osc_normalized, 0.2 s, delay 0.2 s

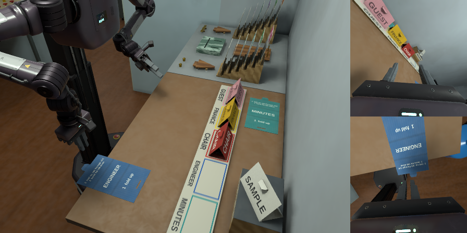R 234 -421 120, 1 8 -100, -13 -99 -8, 9. L 319 55 149, 88 -44 -20, -8 -54 84, 56. Base. Camera 727 -888 783, -24 71 -66, 94 33 0

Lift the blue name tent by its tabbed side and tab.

[-0.010, -0.009, -0.058, -0.018, -0.002, 0.049, 0.83, 0.002, 0.001, 0.001, 0.000, 0.000, 0.000, -0.02, 0.000, 0.000, 0.000]
